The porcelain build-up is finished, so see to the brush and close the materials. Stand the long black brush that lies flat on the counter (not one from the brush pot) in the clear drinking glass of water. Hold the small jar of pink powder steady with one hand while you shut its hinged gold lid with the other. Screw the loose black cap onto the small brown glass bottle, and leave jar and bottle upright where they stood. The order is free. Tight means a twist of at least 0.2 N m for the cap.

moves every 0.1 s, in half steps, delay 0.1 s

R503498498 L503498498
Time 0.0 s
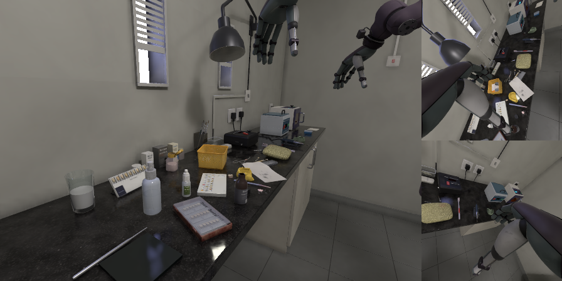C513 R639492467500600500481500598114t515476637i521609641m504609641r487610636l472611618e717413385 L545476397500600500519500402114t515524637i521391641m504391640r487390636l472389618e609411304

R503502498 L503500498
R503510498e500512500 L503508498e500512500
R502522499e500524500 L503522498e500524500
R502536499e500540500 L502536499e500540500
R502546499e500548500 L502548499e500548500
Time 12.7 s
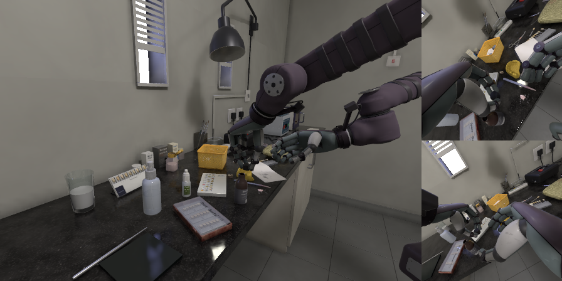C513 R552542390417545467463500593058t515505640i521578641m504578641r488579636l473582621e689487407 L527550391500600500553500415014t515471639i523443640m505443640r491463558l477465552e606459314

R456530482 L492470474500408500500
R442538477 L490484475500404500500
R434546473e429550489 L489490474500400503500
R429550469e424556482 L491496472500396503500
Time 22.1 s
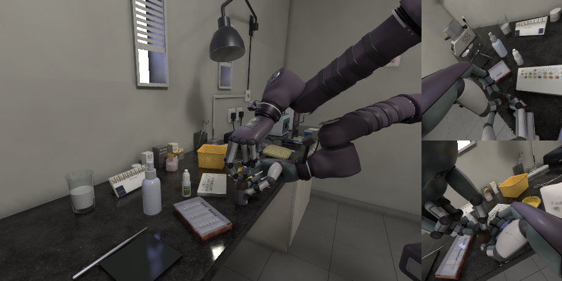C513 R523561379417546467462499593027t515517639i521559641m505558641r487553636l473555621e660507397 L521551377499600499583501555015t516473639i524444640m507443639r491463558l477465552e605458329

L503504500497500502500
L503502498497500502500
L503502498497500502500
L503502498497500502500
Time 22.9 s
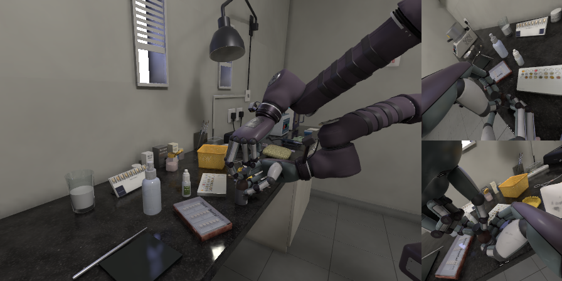C513 R522562379417546467462499593027t515517639i521559641m505558641r487553636l473555621e660507397 L521551377498600497583503555015t516473639i524444640m507443639r491463558l477465552e605458329

hold
L502498499500520500500
L502498499502542499500
L502500496502570499500
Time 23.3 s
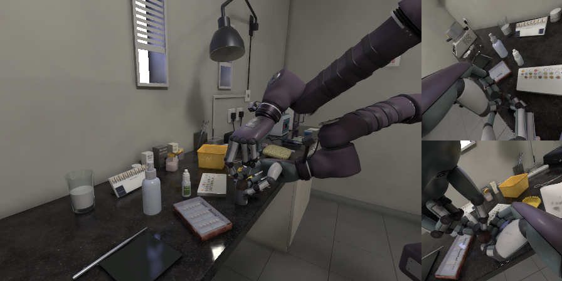C513 R522562379417546467462499593027t515517639i521559641m505558641r487552636l473555621e660507397 L521551377498600497584503553015t517473639i524444640m507443639r491463558l477465552e605458329

L502500496503590498500
Rt500520496 L502500496503600498500
L503500498503604498500
L500500497502596499500
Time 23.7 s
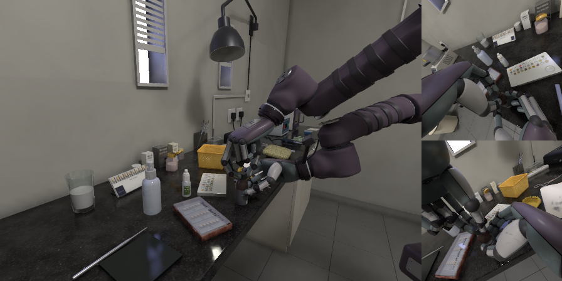C513 R522561379417546467462499593026t515517639i521559641m505558641r487553636l473555621e660507397 L521551377499600499599501511015t517473639i524444640m507443639r491463558l477465552e615456325

L502500499502586499500
L500498497502578499500
L500498497502572499500
Rt500519497 L500500497500572500500
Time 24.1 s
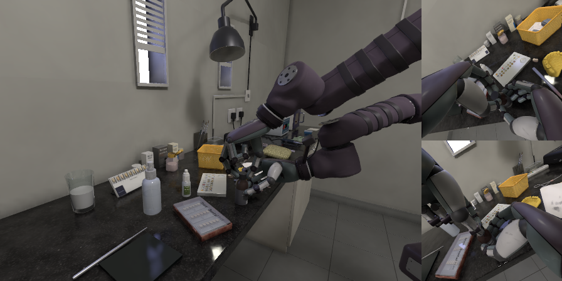C513 R523561379417546467462500593026t515517639i521559641m505558641r487553636l473555621e660507397 L521551377500600500592500460015t517473639i524443640m507443639r491463558l477465552e616457318

L502500499500572500500t500474491m498515493
L502500499500574500500
Rt500518496m500494497 L502500499500574500500
Ri499488495 L502500499500576500500
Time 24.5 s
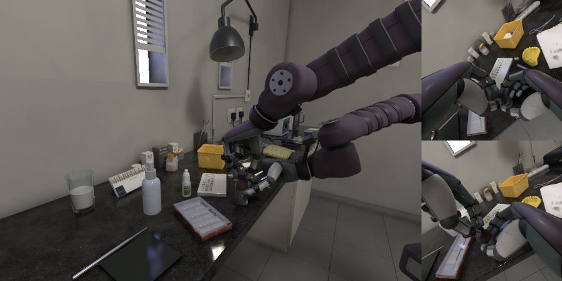C513 R522561379417546467462500593027t515516640i521559641m505558641r487552636l473555621e660507397 L521551377500600500568500427014t518473639i524444640m505444639r491463558l477465552e608460309

Rt500517497 L502500499500582500500t499474491m501513494
Rt500519496 L502500499500586500500
L502500499500588500500
Rt500521496 L502500499499588498500e429528518
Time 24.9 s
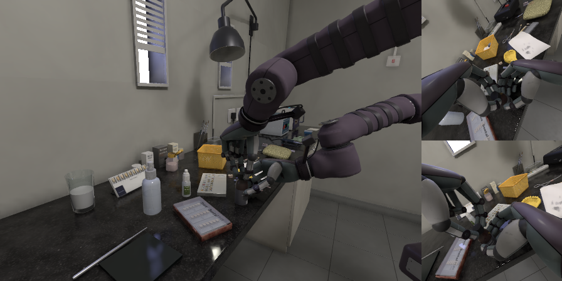C513 R522561379417546467463500593027t515516640i520559641m504558640r487552636l473555621e660507397 L521551377500600500529500404014t518473639i524444640m506444639r491463558l477465552e598465304

L502500499499584498500e433526530
L502500499499576498500
L502500496500566500500t498474491
L502500496500546500500
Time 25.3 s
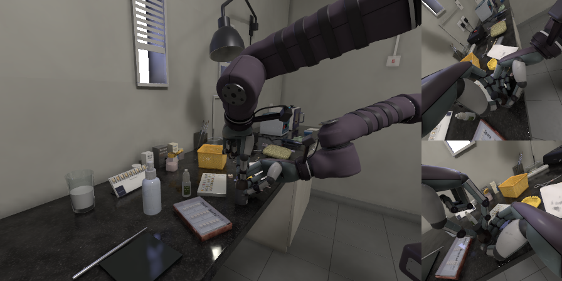C513 R522561379417546467463500593026t516517640i520559641m504558641r487552636l473555621e660507397 L521551377500600500481500402014t518473639i524444640m506444640r491463558l477465552e587469307

Rt499519496r501497499
hold
hold
hold
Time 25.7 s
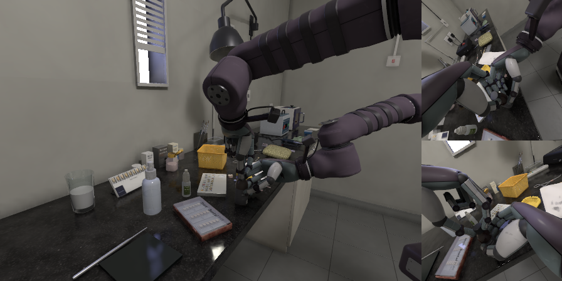C513 R523561379417546467463500593026t516517640i520559641m504558641r488552636l473555621e660507397 L521551377500600501462501407014t517472639i524444640m506443640r491463558l477465552e582473306

L502498499500500500500
hold
hold
hold
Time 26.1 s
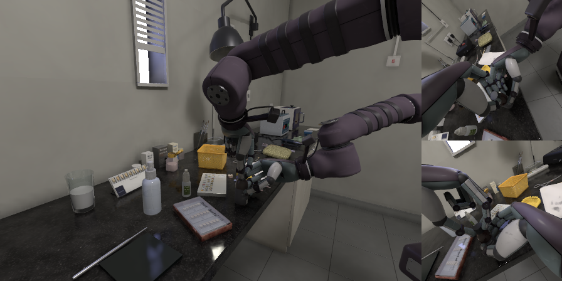C513 R523561379417546467463500593026t516517640i520559641m504558641r488552636l473555621e660507397 L521551378500600501462501408014t517472639i524444640m506443640r491463558l477465552e581473306

Lt498476492i498511495
Rt500529492i499482492m500491496 Lt499488497i499505498m500507497
Rt500531491i499481492r500497499 Lt501500500i500499500m500499500
Rt500533491i499478492m500488496l500497500 Lt501502500i500497500m500498500
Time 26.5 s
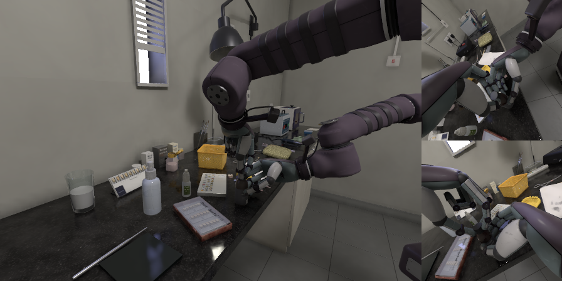C513 R523561379417546467463500593026t516517640i520559641m504558641r488552636l473555621e660507397 L521551378500600501462501408014t516473639i524444640m506443640r491463558l477465552e581473306

Lt500504500i500496500m500495500
Lt499509500i500491500m500491500r500502503l501502503
Rt500530492i498480491m501489495 Lt498509500r500502506l501502505
Rt500527493i498482492m501490495 Lt498506500m500496500r500502506l501502505
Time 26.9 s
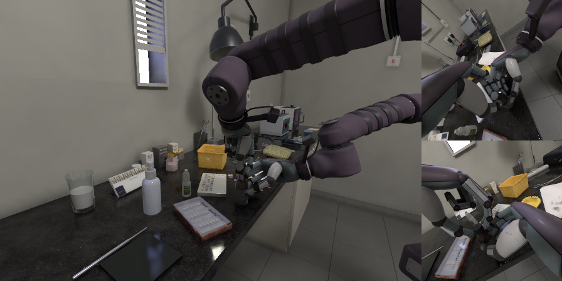C513 R523561379418546467462500593026t515517640i521559642m504557641r487551636l473552621e660507397 L521551378500600501462501408022t517477639i524440640m506440640r491463558l477465552e581474306

Rt500524494i499484493m500491496 Lt499501500i499499500r500501507l500501506
Rt500523495i499485494m500492497 L502498496498486501500r500502506l500501506
Rt500522495r500498499 L503498493498464501500r500502505
L503500493497440500500t500499500l500501502e555462508
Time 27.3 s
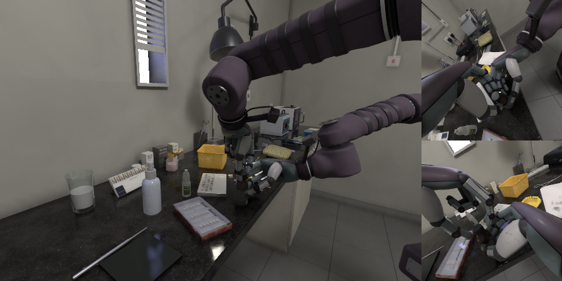C513 R522561379418546467462500593026t515516640i521558641m504557641r487551636l473552621e660507397 L521551377500600501463501407035t515483640i524433640m506434640r491467567l478468560e582473306

L503500493499424498500e560470485
L504500495499414498500e558482464
Rt500525495i499485494r501499500 L504498495500410500500e558486457
L503496498498408501500e561482469
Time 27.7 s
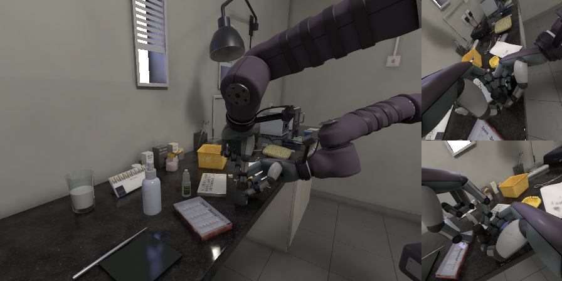C513 R522561379417546467462500593026t515516640i521558641m504557641r487550635l473552621e660507397 L521551376501600499502499400034t515483640i523433640m506434640r491468570l478468562e591468305

L503496498500408503500e562476488
L503496500500414503500e561474506
L503496500501420502500e557474521
Rt501524495 L504496502501426502500
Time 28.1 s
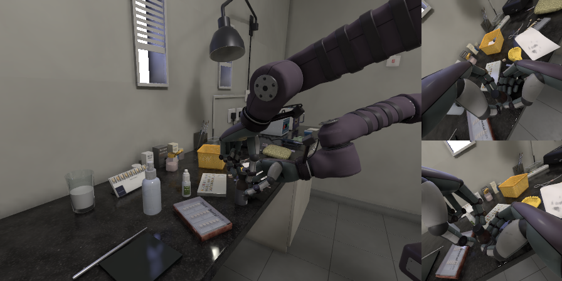C513 R523561379418546467462500593026t515516640i521558641m504557641r488551636l473552621e660507397 L521551376501600499552498414034t515483640i523433640m506434640r491468570l478469562e601464301

L504498502501426502500
L504500502501424502500
L504502502500422500500e535476556
L504500502500416500500
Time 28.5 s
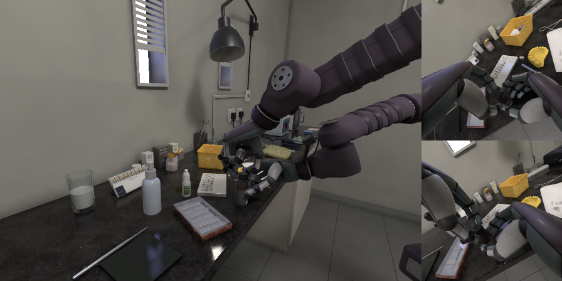C513 R523561379418546467462500593026t515516640i521558641m504557641r488551636l473552621e660507397 L521551376501600500583499444034t515483640i523433640m506434640r491468570l478469562e610460309

L503498500500406500500
L501498502500394503500
L500498500500384503500
L500496500500382503500
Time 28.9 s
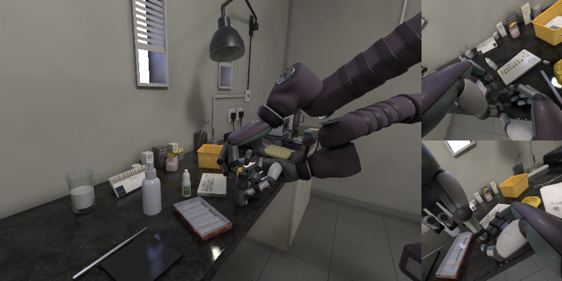C513 R523561379417546467462500593026t515516640i521558641m504557641r488551636l473552621e660507397 L522551376502600500600498493034t515483640i523433640m506434640r491468570l478469562e612457317

L502496499500396503500
L503496500500418500500
L503498500500450500500
hold
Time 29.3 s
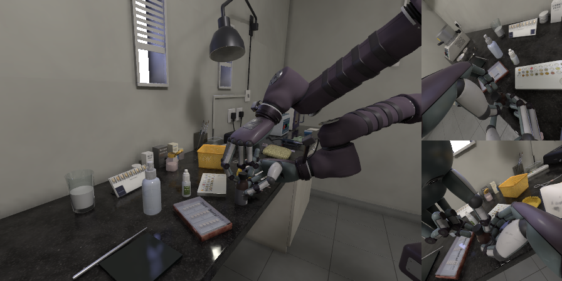C513 R523561379417546467462500593026t515516640i521558641m504557641r488551636l473552621e660507397 L521551376500600501586500551034t515483640i523433640m506434640r491468570l478469562e604459324

Rr499500500 L503498498
hold
hold
Rt501524495m500492496r501497499
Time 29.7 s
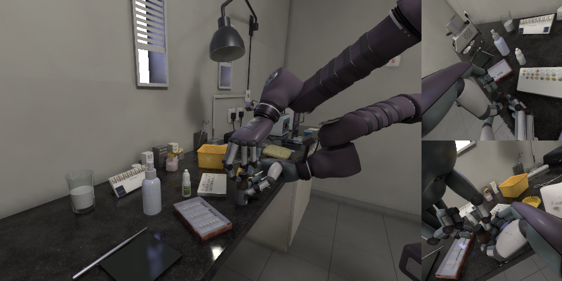C513 R523561379417546467462500593026t515516640i521558641m504557641r487551636l473552621e660507397 L521551377500600501580499560034t515483640i523433640m506434640r491468570l478469562e602459326

hold
hold
hold
hold
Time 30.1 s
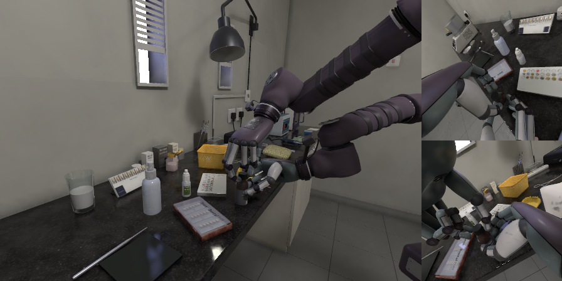C513 R523561379417546467462500593026t515516640i521558641m503557641r487550636l473552621e660507397 L521551376500600501580499559034t515483640i523433640m506434640r491468570l478469562e602459326

Rt502530493i499483493m501491497 L500498500t500495500i500504500m500504500
Rt502535490i498480491m501490496 L501498502498500501500
Rt502536490 L502498503t500495500i500504500m500504500
Ri498479491 Lt500496500i500504500m500504500
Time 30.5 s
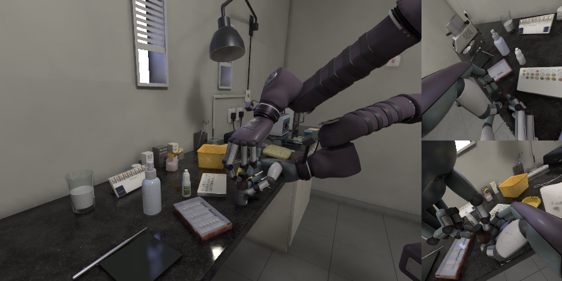C513 R523561379417546467462500593026t515516640i521558641m504557641r488550636l473552621e660507397 L521551377500600500580499559028t515479640i523437640m506437640r491468570l478469562e602459326

Rm500489495 Lt500496500i500504500m500504500
L502498499t500496500i500504500m500504500
Rt502534491 Lt500501500i500504500m500504500
Li500504500m500504500
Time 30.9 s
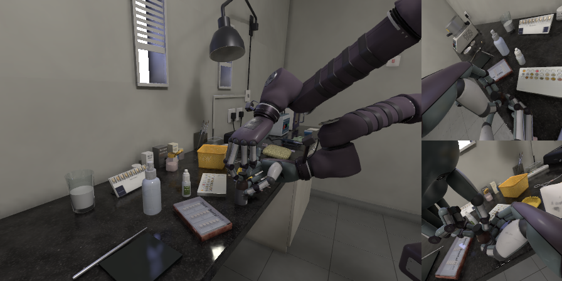C513 R522561379417546467462499593026t515517640i522558641m503557641r488550636l473552621e660507397 L521551377500600500580500559020t515476640i523441640m506441640r491468570l478469562e601459326

Rt502532491i498480491m501490495 Lt500493498i500502499m500502499
Lt502479495i499506497m500506497r500499497l500499498
Lt503468490i498511495m499511494r500500496l500500497
Lt503468489i497514494m499513493r500500496l500499497
